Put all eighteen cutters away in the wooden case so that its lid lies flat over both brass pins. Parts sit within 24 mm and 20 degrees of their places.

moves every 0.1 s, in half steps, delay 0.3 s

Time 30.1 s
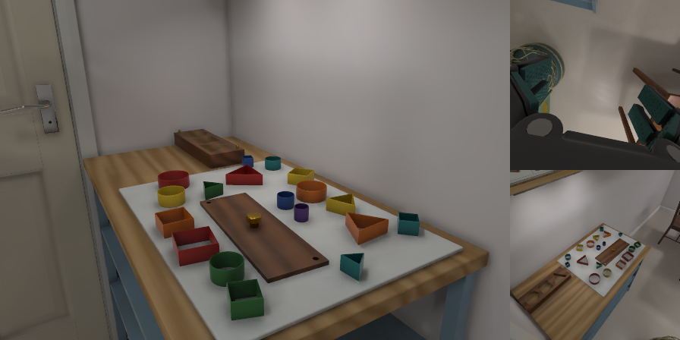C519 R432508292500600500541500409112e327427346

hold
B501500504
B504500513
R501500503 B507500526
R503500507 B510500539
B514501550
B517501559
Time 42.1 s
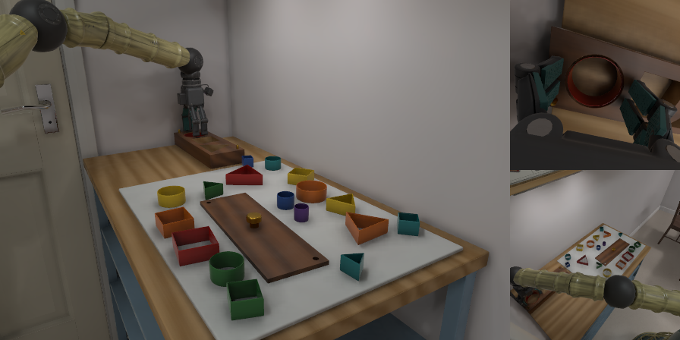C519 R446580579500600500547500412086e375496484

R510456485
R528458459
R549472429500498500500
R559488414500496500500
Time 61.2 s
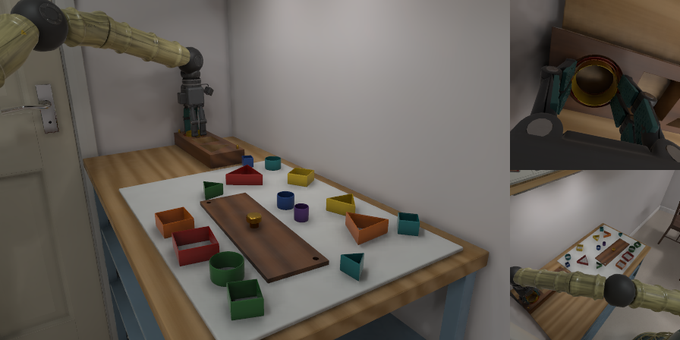C519 R446580579500600500547500412061e376495484

hold
hold
R499486494
R500462488
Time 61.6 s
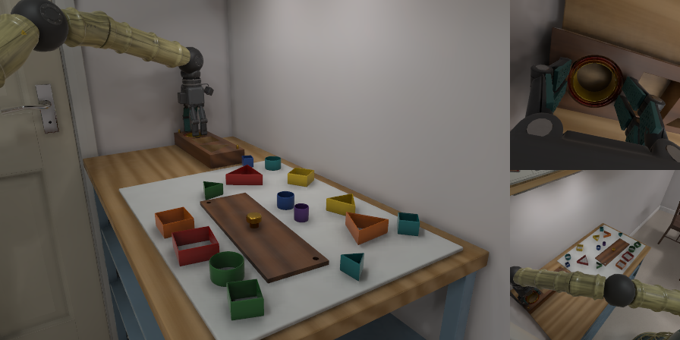C519 R446580579500600500547500412070e376495484

R506452464
R515462427500502500500
R519480401e474424458
R519492394500502500500
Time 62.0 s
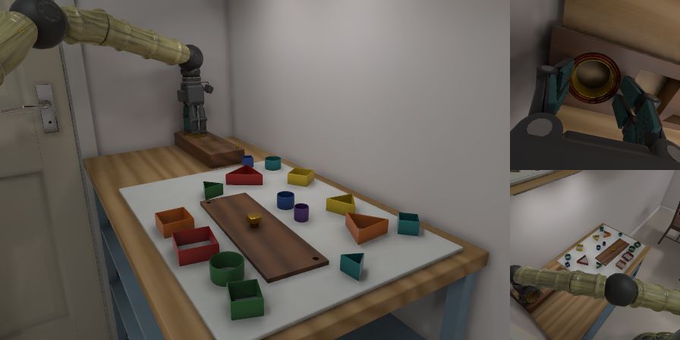C519 R446576578500600500547500412067e376493483

R520498392498504499500
R523498392
R523498392
R522498393498502499500
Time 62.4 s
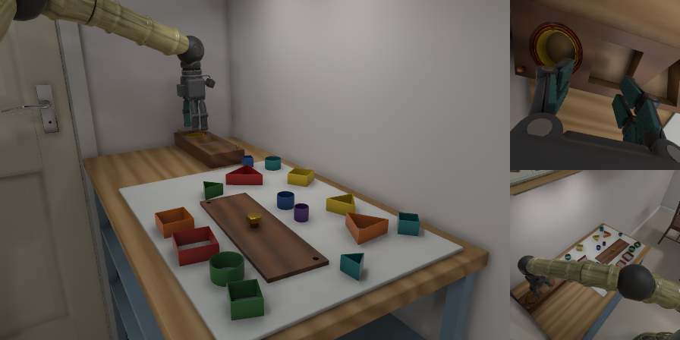C519 R449571559500600501546501411067e371477474

R521498395498504499500
R522498393499504502500e499460457
R520500392e502462456
R522500393497502501500e505462454
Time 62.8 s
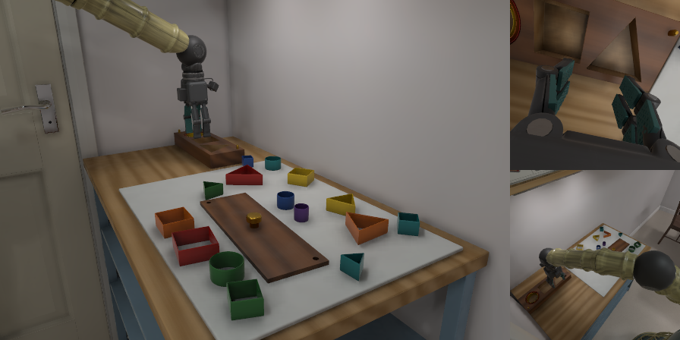C519 R454571535501600501545500410067e370464463

R522498393498502499500e506464452
R519498394498504499500e507466450
R520498392e509470451
R522498393
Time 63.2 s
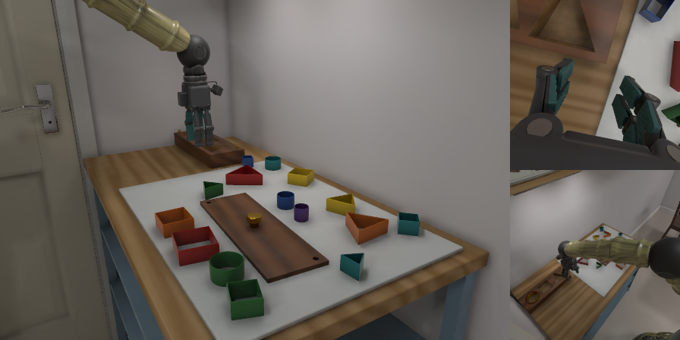C519 R459571511500600501543501410067e371455452

R521500395499502502500
R521500395499504502500
R522498393498504499500
R521498395
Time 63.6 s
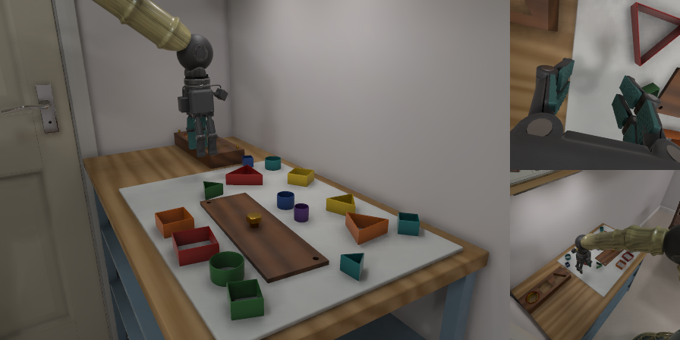C519 R464571488500600501541500409067e373447440

R519498394498502499500
R522498393
R522498393498504499500e514486455
R520498392e515488457
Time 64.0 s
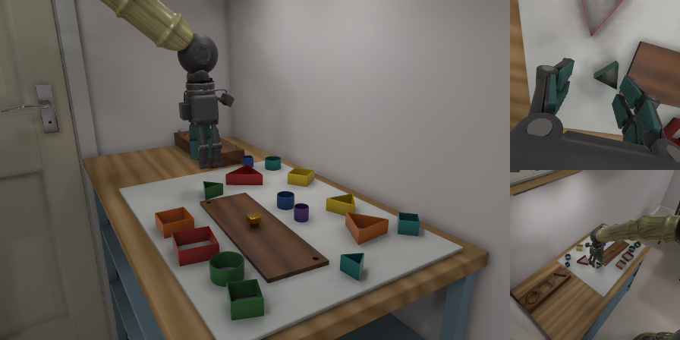C519 R468571464500600501539501408067e378442428

R521498395497502501500
R521498395497502501500
R522500393500504500500
R520498392
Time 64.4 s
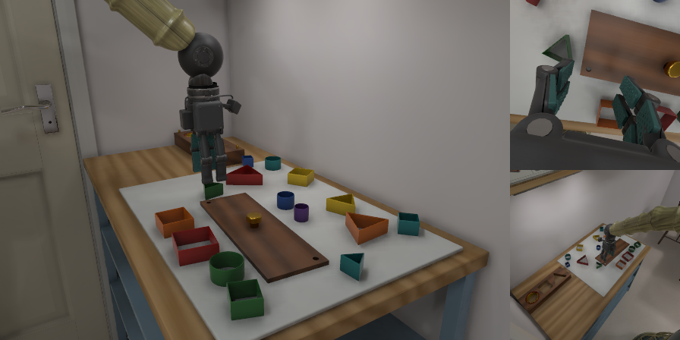C519 R473571440500600501537500407067e381438416

R522498393498502499500
R521500395e513500475
R520500397498504499500e511506509
R520500397e514512530
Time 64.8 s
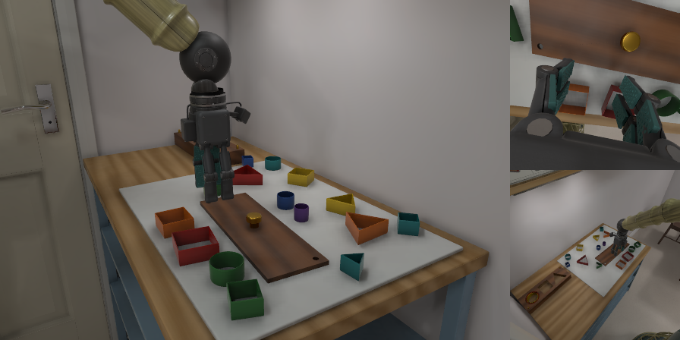C519 R478571417500600501535501406067e386435402

R521504402e522514521
R518514415497502501500
R512520436
R506524464
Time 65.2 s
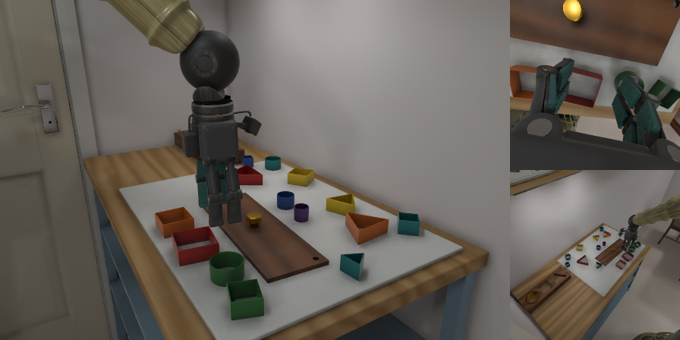C519 R482571396500600501534501406067e389436400

R502518485
R501508498
hold
hold
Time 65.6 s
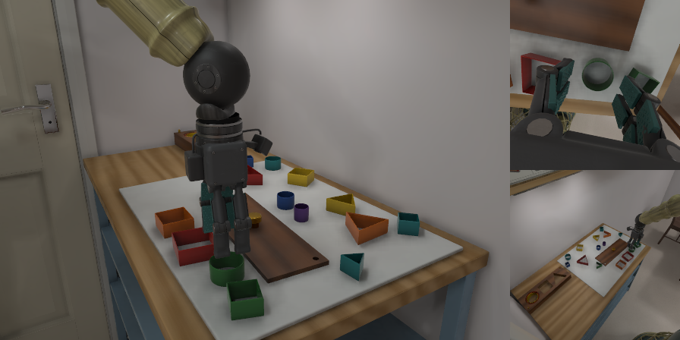C519 R485575379500600501533501405067e396438396

hold
hold
R498514499
R499530497
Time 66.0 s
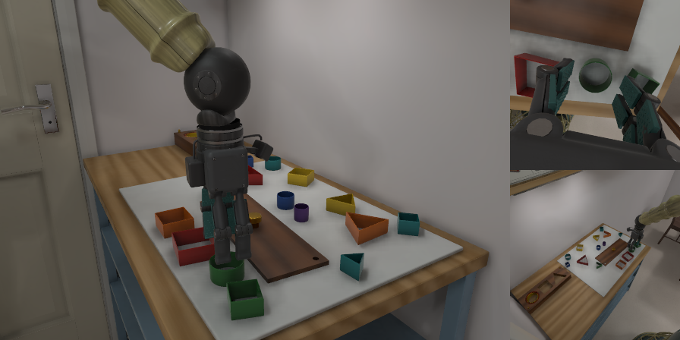C519 R485577379500600500533500405067e397439396

R501532498
R500526500
R499512502
hold
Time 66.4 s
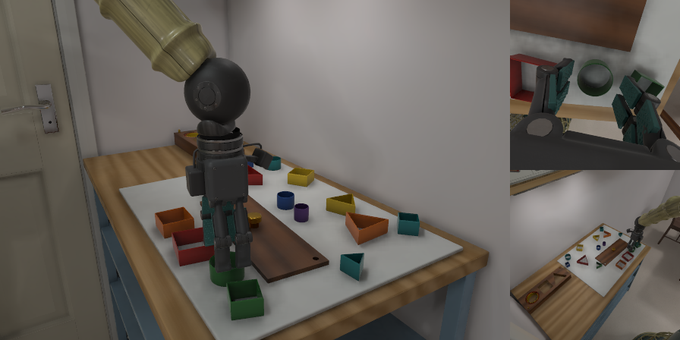C519 R485581378500600500533500405067e399439396

hold
R498500499
R498500499500500500482
hold
hold
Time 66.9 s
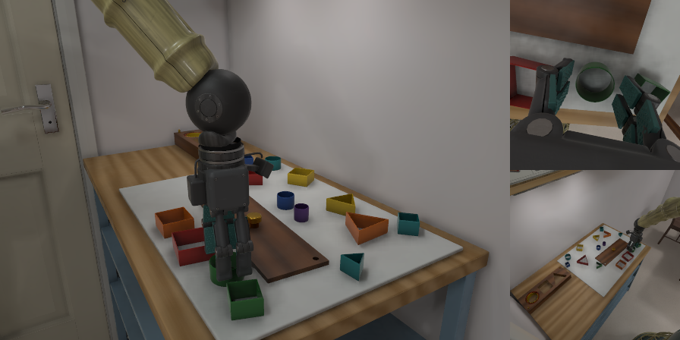C519 R485583378500600500533500405067e401441395

hold
R500494500
R500472500500500500495
R498446503
R492424524e446484544
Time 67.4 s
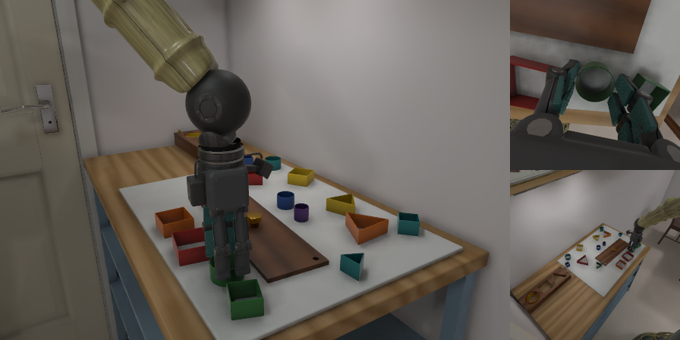C519 R485584378500600500533500405053e401441395

R487422546e439490575
R484446578e446496575
R483474595e456502562
R481492602e464504558
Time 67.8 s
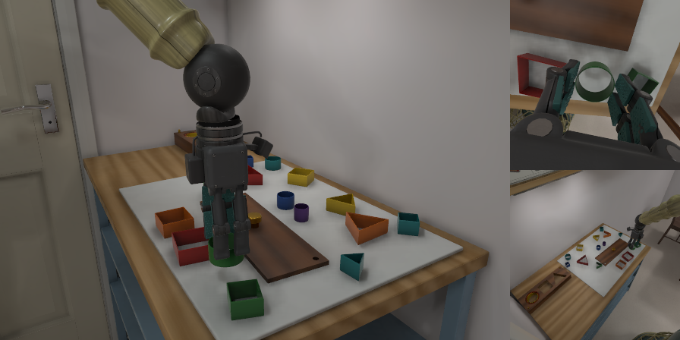C519 R485573380500600500533500405053e394438399

R479498605e468506555
R478500607e467508553
R479500605e467512553
R479500605
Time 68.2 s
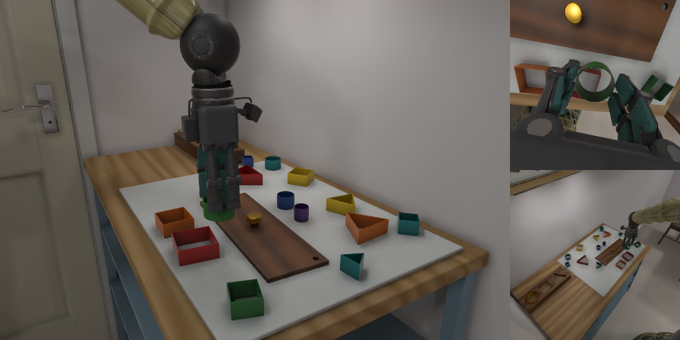C519 R481565399500600499533499405053e383438414

R479500605
R477500604
R477500604
R479500605e469520549
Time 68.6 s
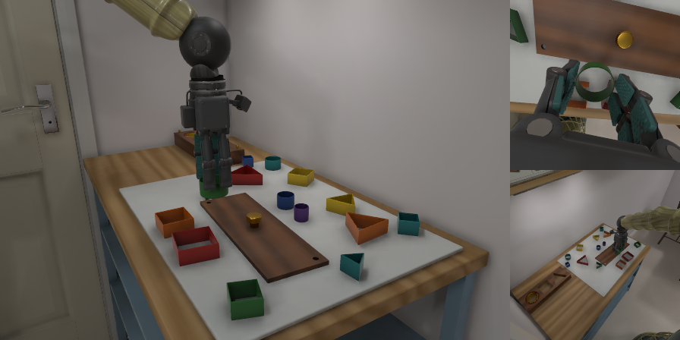C519 R477565422500600499533499405053e376441427

R479500605e476516539
R479500605e481512531
R478500602
R479500605
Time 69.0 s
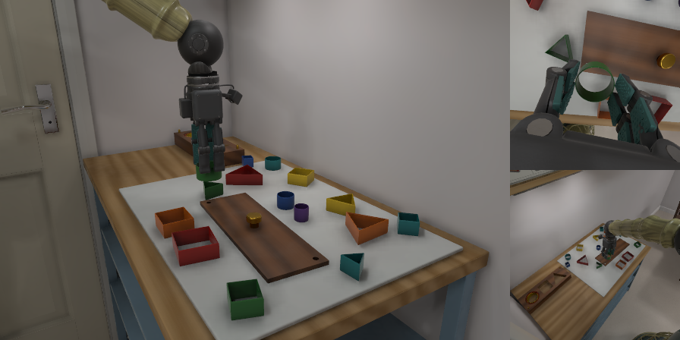C519 R472565445500600499533499405053e369445438

R478500607
R479500605
R480500603e481530542
R478500602e489524533
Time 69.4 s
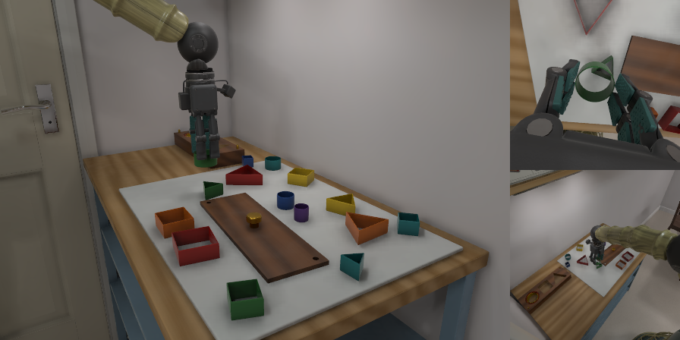C519 R467565469500600499532499405053e364449447

R479500605e507512511
R480500603e515508507
R481500602e511516516
R479500605e518516513
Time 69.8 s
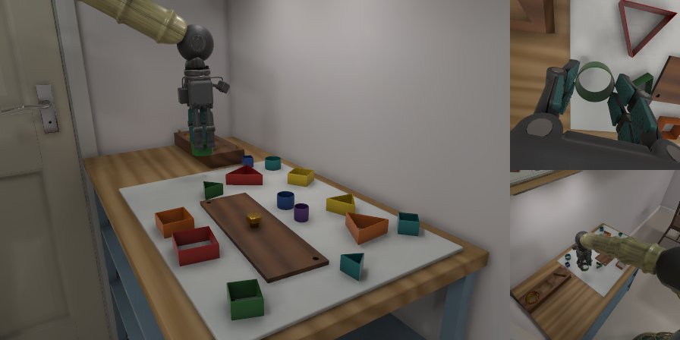C519 R463566492500600499532499405053e360455456

R477500604e516522520
R481498602
R479500605e515532528
R476500606e524530522
